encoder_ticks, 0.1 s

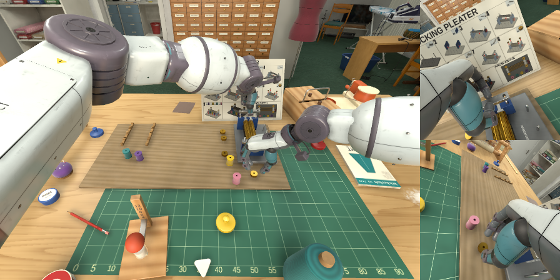R joints 114 59 -110 113 88 -36 -7, 642 -166 61, 0 0 -100, 50 87 0, 30, tips 22 32 153, 33 83 155, 9 83 154. L joints 119 4 -115 64 74 -50 78, 910 -172 120, -2 -15 -99, -100 -4 3, 2, tips 25 -41 133, 28 -72 136, 9 -56 79. Torso joints 490. Base. Head 0 41. Camera 194 0 583, 75 0 -66, 0 -100 0
3344,2718,796,3339,3054,1639,1963,30,22,32,153,33,83,155,9,83,154,3406,2089,740,2779,2895,1474,2938,2,25,-41,133,28,-72,136,9,-56,79,490,0,0,2048,2048,2519

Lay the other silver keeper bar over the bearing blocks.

3344,2717,796,3339,3054,1639,1964,30,22,32,153,33,83,155,10,83,155,3401,2092,744,2777,2900,1477,2932,0,26,-53,128,29,-59,128,9,-56,79,490,0,0,2048,2048,2520
